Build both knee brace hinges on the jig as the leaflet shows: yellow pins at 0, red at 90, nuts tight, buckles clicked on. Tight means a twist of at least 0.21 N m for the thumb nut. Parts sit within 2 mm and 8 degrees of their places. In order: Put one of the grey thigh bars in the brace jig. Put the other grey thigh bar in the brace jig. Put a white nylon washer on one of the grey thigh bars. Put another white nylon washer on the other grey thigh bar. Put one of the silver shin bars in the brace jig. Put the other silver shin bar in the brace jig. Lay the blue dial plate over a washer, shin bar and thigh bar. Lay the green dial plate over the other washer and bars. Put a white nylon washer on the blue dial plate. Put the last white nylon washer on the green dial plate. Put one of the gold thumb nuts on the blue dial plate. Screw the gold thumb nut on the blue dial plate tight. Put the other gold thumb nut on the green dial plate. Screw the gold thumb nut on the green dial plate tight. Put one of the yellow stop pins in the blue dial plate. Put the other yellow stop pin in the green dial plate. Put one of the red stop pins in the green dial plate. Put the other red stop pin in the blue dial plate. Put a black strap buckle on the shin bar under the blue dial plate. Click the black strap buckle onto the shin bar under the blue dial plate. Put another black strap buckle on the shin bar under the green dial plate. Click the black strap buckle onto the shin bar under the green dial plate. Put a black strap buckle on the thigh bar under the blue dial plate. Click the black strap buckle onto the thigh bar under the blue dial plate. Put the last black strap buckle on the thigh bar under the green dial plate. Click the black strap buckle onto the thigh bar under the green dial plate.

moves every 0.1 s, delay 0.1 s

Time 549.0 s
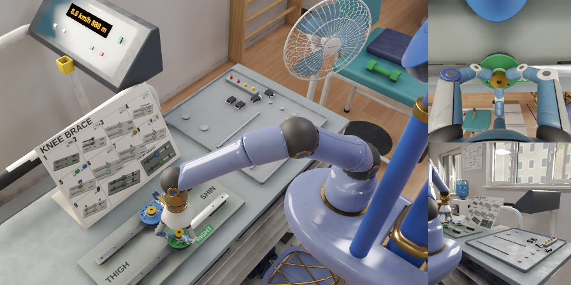C546 R475772414501600499596500529025t500479632i518509632m482509632e547672419

R499499500501500500500i497498498m503497497
hold
R500499500i496498497m504496497
Ri496498498m503497498
Rt500501499i499499499m501499499
Rt500499500i501500500m499500500
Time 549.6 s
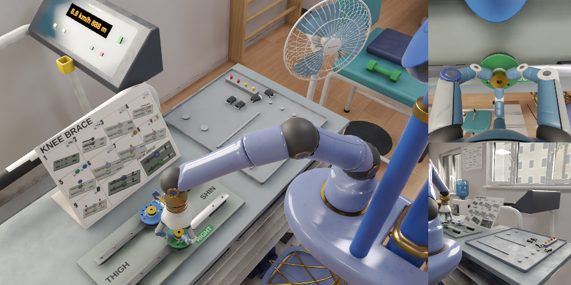C546 R475772414500600500596499529025t500478632i518509632m482509632e547672418

Rt500498500i501501500m499501500
Rt500498500i502501500m498501500
Rt500497500i502501500m498501500
Rt500495500i505503500m495503500
Rt500496500i504503500
